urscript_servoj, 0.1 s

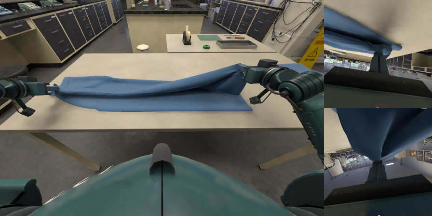R joints 13 52 3 127 -145 55 -153, 534 -332 150, 96 10 -25, -11 99 0, 3. L joints 106 94 -111 105 70 -34 22, 510 501 57, 79 1 -61, -1 100 0, 2. Torso joints 245. Base. Head 0 48. Camera 108 0 371, 67 0 -74, 0 -100 0
servoj([0.2194, 0.9097, 0.0513, 2.2088, -2.5374, 0.9544, -2.6772]) # right
rq_move(247) # right
servoj([1.8476, 1.6427, -1.9448, 1.8408, 1.2168, -0.6003, 0.3872]) # left
rq_move(249) # left
set_torso([0.245])
set_base([0.000, 0.000, 0.0000])
set_head([0.0009, 0.8377])

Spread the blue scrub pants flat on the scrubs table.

servoj([0.3140, 0.9223, -0.0205, 2.1449, -2.5306, 0.9196, -2.6753]) # right
rq_move(251) # right
servoj([1.8488, 1.6437, -1.9434, 1.8408, 1.2202, -0.6019, 0.3825]) # left
rq_move(252) # left
